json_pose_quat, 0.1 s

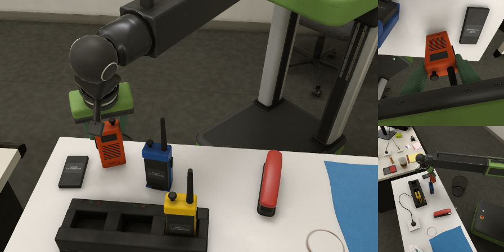R 838 115 906, -14 -34 -93, 92 -39 1, 56. Camera 1072 664 1453, -47 -56 -68, -76 64 1
{"arm": {"position": [0.838, 0.115, 0.906], "rotation": [0.105, 0.820, 0.541, -0.154], "gripper": 0.056}}

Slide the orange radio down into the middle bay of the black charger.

{"arm": {"position": [0.838, 0.115, 0.913], "gripper": 0.046}}
